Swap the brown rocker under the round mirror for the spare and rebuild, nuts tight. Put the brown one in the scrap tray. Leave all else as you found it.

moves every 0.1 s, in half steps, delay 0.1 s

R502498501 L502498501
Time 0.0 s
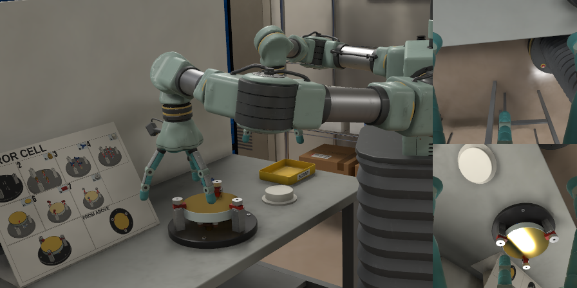C516 R531609650500600500470500405142t500418647i571541647m429541647e569564707 L474609556500600500530500595142t500582647i571459647m429459647e514554498

hold
hold
hold
L504496499
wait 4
R502500499t500501500i499500500m501500500
R499518498500506500500t500509500i492496500m508496500
R491538495500512500500t500512500i490494500m510494500
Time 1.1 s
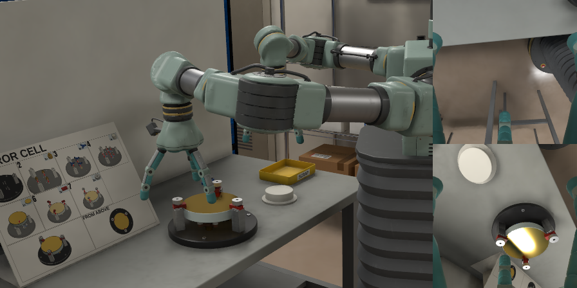C516 R531609650500600500469500405142t500421647i568540647m432540647e569564707 L474609556500600500530500595142t500582647i571459647m429459647e514553498

R485558494500518500500t500511500i491494500m509494500
R481566492500522500500t500508499i491495499m509495499
R484564491500522500500t500506500i491495500m509495500
R488552492499522502500t500505500i491495500m509495500
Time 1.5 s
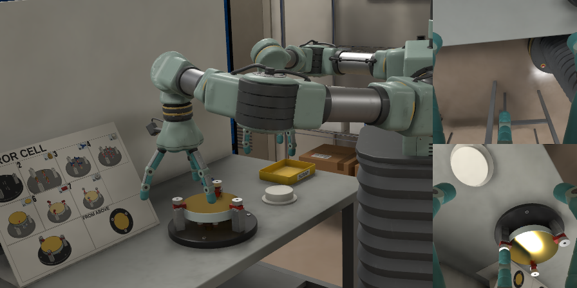C516 R528619649501600500459500409113t500434647i556532647m444532647e567572706 L474609556500600500530500595142t500582647i571459647m429459647e514553498

R493532494t500506500i490494500m510494500
Rt500507500i490494500m510494500
Rt500508500i490494500m510494500
Rt500508500i490494498m510494498
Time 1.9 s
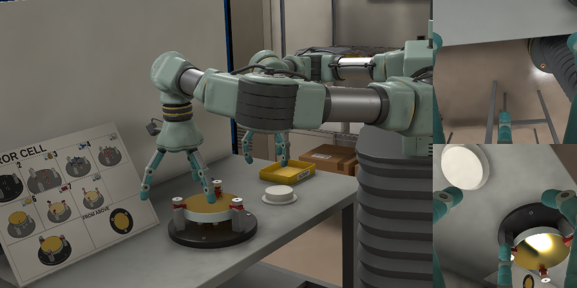C516 R527624648500600500453500412090t500442647i544525647m456525647e567575705 L474609556500600500530500595142t500582647i571459647m429459647e514553498

Rt500508500i490494494m510494494
Rt500508500i490494490m510494490 L502498501
Rt500508500i489494488m511494488
Rt500512494i490494491m510494491
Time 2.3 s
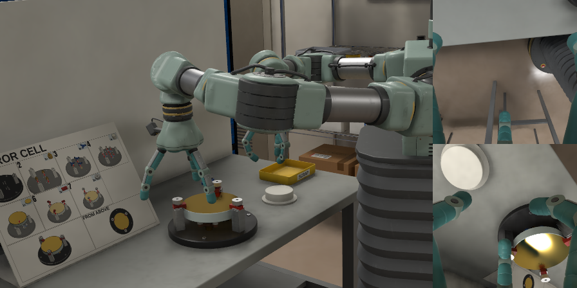C516 R527624648500600500454500411063t500452647i531518637m469518637e567575705 L474609556500600500530500595142t500582647i571459647m429459647e514553498

R504496499t500512491i491495495m509495495
Rt500511489i497498499m503498499
Rt500512491i497498500m503498500
R504496501t500509494
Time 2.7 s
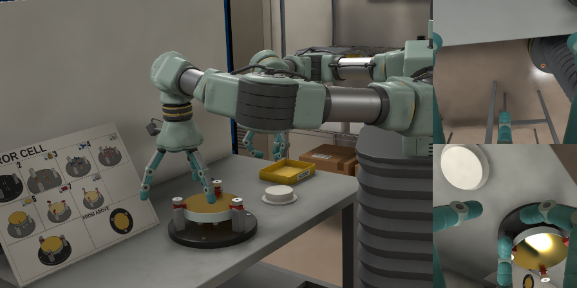C516 R527624648500600500454500411042t500467635i524513633m476513633e567575705 L474609556500600500530500595142t500582647i571459647m429459647e514553498

Rt500507497
Rt500497503i495498498m505498498
Rt500504499i485492491m515492491
Rt500499499i500501500m500501500
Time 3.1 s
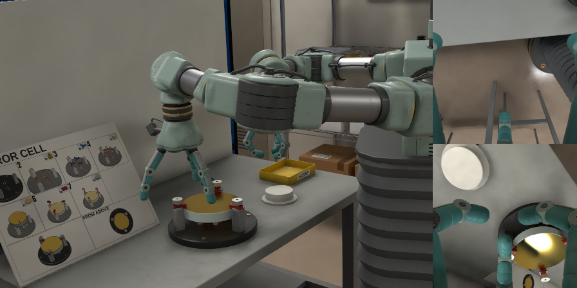C516 R527623648500600500454500411030t500471635i517510630m483510630e567575705 L474609556500600500530500595142t500582647i571459647m429459647e514553498

Rt500508496i499499500m501499500
Rt500501499i508504504m492504504 B501501504
Rt500501500 B503503517
B506507535
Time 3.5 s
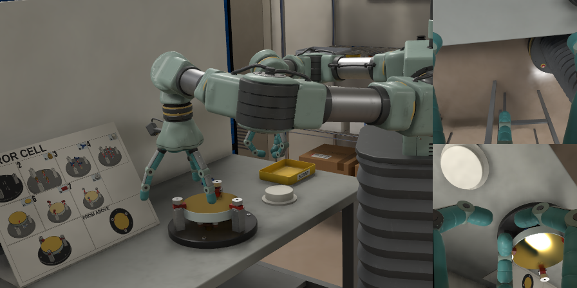C516 R526623647500600499455499411030t500476632i520511632m480511632e564575704 L474609554500600500528500596142t500582647i571459647m429459647e515553496

Ri502501501m498501501 B509510551
B511512562
B512513567
B511513565
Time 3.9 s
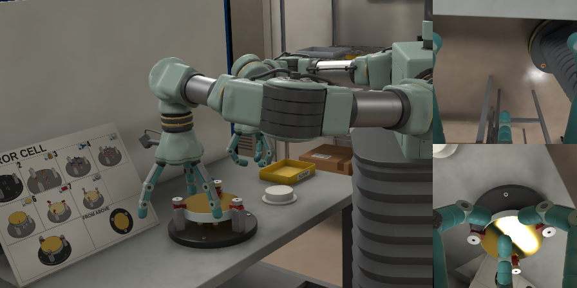C516 R511624626500600500471500404033t500475632i521512632m479512632e540575689 L475609526500600500512500599142t500582647i571459647m429459647e526554476

B510512556
B507509543
B504505525
hold
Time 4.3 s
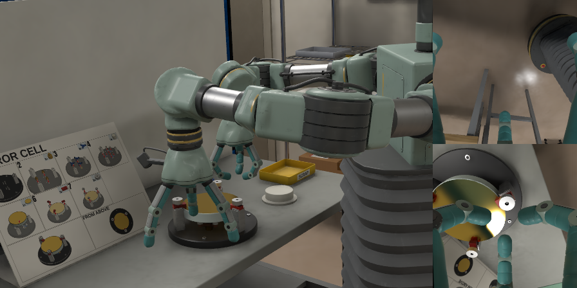C516 R503623608500600500483500401033t500475632i521512633m479512633e523575675 L480610503500600501499499600142t500582647i571459647m429459647e537553462

hold
hold
hold
hold
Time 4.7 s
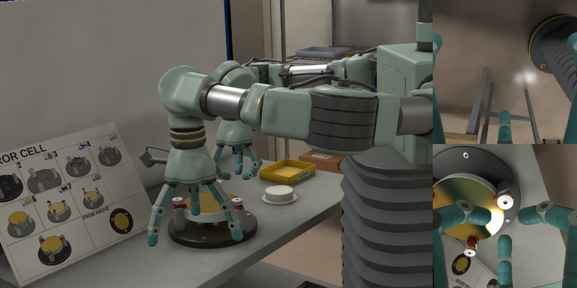C516 R503623609500600499483499401033t500475632i521512633m479512633e523575675 L480609505500600500499500600142t500582647i571459647m429459647e537553462

hold
hold
hold
hold
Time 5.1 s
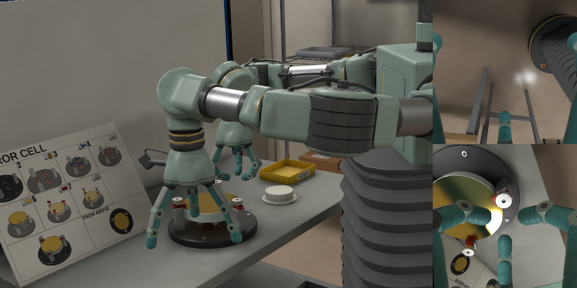C516 R503623608500600500483500401033t500475632i521512633m479512633e523575675 L480609504500600500499500600142t500582647i571459647m429459647e537553462

R503512505
R501528504
R501548502
R501556502
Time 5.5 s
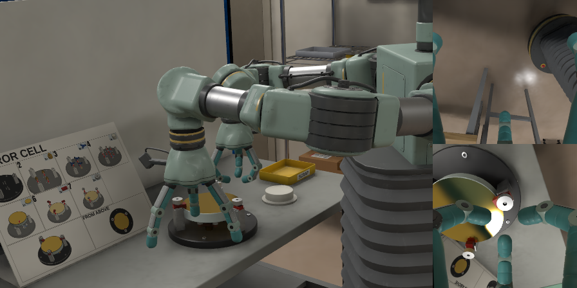C516 R502627609500600500483500401033t500475632i521512633m479512633e524578675 L480609504500600500499500600142t500582647i571459647m429459647e537553462

R502560501
R499556502
R500548500
R502538501
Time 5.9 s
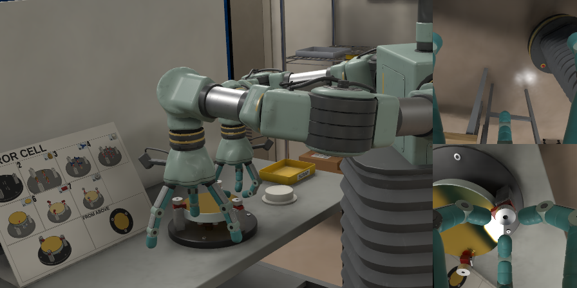C516 R502637609500600500483500401033t500475632i521512633m479512633e525584675 L480609504500600500499500600142t500582647i571459647m429459647e537553462

R502522501
hold
R502502501
Rt500505500i496498500m504498500
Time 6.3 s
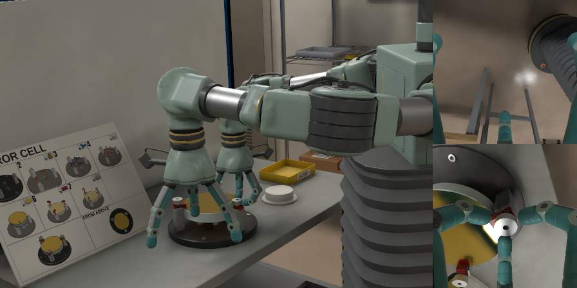C516 R502640609500600500483500401033t500475632i521512633m479512633e525586675 L480609504500600500499500600142t500582647i571459647m429459647e537553462

hold
Rt500505500i496498500m504498500
R501498502t500503500i496497500m504497500
Rt500503500i496497500m504497500
